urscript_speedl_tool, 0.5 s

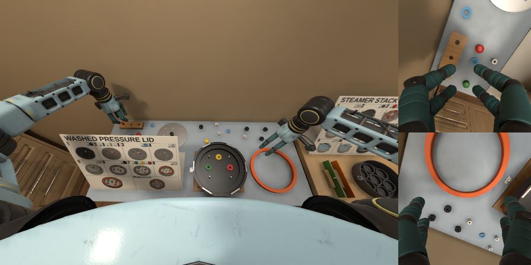R 335 523 244, 0 100 0, -88 0 -48, 112, tips 19 -66 131, 19 66 131, -19 66 131, -19 -66 131. L -388 543 394, 1 100 -1, 40 -1 -92, 25, tips 19 21 131, 19 -20 131, -19 -21 131, -19 20 131. Base. Head 0 60. Camera 678, 0 87 49, 100 0 0

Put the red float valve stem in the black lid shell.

speedl(in_tool([0.000, 0.001, 0.000, 0.00, 0.00, 0.00]), a=5) # right
rq_move(0) # right
set_thumb([0.000, 0.000, 0.000]) # right
set_index([0.000, 0.000, 0.000]) # right
set_middle([0.000, 0.000, 0.000]) # right
set_ring([0.000, 0.000, 0.000]) # right
speedl(in_tool([-0.088, -0.074, 0.083, 0.00, -0.01, -0.13]), a=5) # left
rq_move(198) # left
set_thumb([0.000, 0.000, 0.000]) # left
set_index([0.000, 0.000, 0.000]) # left
set_middle([0.000, 0.000, 0.000]) # left
set_ring([0.000, 0.000, 0.000]) # left
set_base([0.000, 0.000, 0.000])
set_head([0.00, 0.00])
